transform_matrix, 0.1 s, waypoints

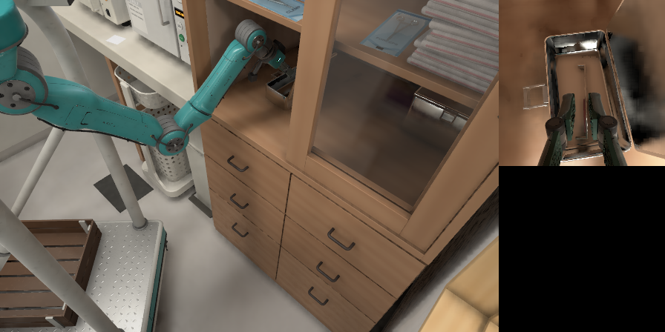R 965 387 117, 55 36 -75, 57 -82 2, 15. Camera 807 -660 817, 2 66 -75, 100 -2 0
matrix: 0.606 0.572 0.553 0.965 0.442 -0.820 0.364 0.387 0.661 0.024 -0.750 0.117; gripper: 0.015

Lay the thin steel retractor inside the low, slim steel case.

matrix: 0.576 0.562 0.594 0.910 0.437 -0.825 0.358 0.363 0.691 0.053 -0.721 0.147; gripper: 0.042
